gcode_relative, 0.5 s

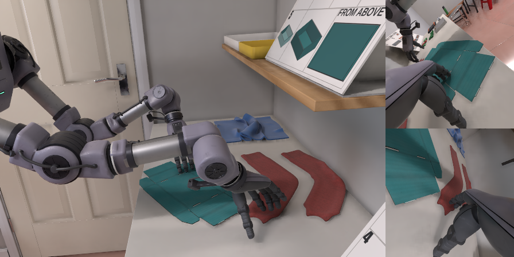R 757 -224 28, 32 -26 -91, 55 84 -5, 96, tips 15 -12 123, 26 107 124, 5 106 125, -16 106 122, -40 102 103. L 574 140 17, 12 6 -99, -14 99 4, 96, tips 15 12 123, 26 -104 124, 5 -107 125, -16 -106 122, -40 -102 103. Base. Camera 596 -813 490, 3 94 -35, 100 -5 -6

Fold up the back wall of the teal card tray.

T1 G91 G1 X-69.5 Y29.8 Z11.2 A3.2 B6.1 C13.2 S96.0
T1 M100 (index) 0.3 -1.4 0.4
T2 G91 G1 X0.0 Y0.0 Z0.0 A0.0 B0.0 C0.0 S86.8
T2 M100 (index) -1.3 6.6 2.3
